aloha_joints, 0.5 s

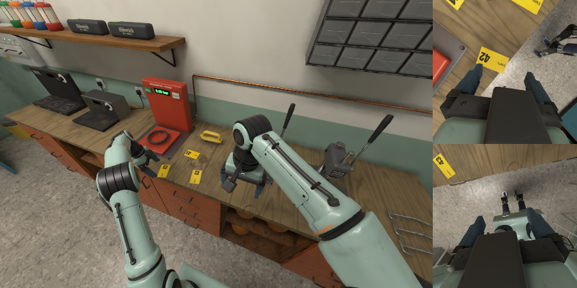R joints -50 21 0 77 -16 94 50, 292 56 313, 0 0 -100, 0 -100 0, 94. L joints 31 30 -23 66 21 77 -117, 369 520 87, 17 -31 -94, -87 -50 0, 94. Torso joints 336. Camera 31 31 746, 66 27 -70, 38 -93 0
[0.542, 0.522, -0.398, 1.150, 0.374, 1.336, -2.038, 1.00, -0.879, 0.371, 0.000, 1.344, -0.283, 1.647, 0.874, 1.00, 0.336]

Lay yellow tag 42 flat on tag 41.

[0.629, 0.821, -0.305, 0.755, 0.419, 1.507, -2.157, 1.00, -0.879, 0.371, 0.000, 1.344, -0.282, 1.648, 0.873, 1.00, 0.336]
